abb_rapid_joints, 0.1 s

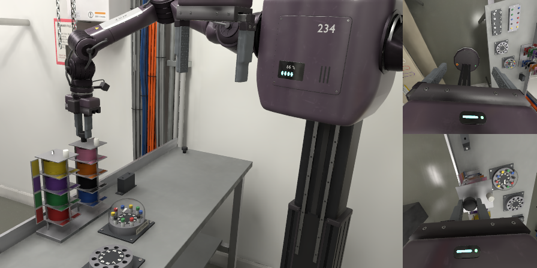R joints 18 107 -50 84 -60 19 71, 293 -654 1081, 0 0 -100, -15 99 0, 30. L joints 160 -4 -136 95 -28 65 -163, 443 -31 1364, 0 0 -100, 0 -100 0, 110. Torso joints 919. Base. Camera 879 317 1424, -74 -61 -29, -65 76 6
T_ROB_R: MoveAbsJ [17.9,106.5,-49.9,84.1,-59.9,18.6,70.8], vmax, fine, tool0;
T_ROB_R: g_MoveTo 30.3;
T_ROB_L: MoveAbsJ [159.6,-3.7,-136.1,95.1,-27.7,64.9,-162.6], vmax, fine, tool0;
T_ROB_L: g_MoveTo 110.0;
Set_torso [919.2];
Set_base [0.0,0.0,0.0];

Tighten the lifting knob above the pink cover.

T_ROB_R: MoveAbsJ [22.5,105.1,-52.0,83.4,-62.5,16.9,96.9], vmax, fine, tool0;
T_ROB_R: g_MoveTo 22.5;
Set_base [-0.1,0.0,0.0];
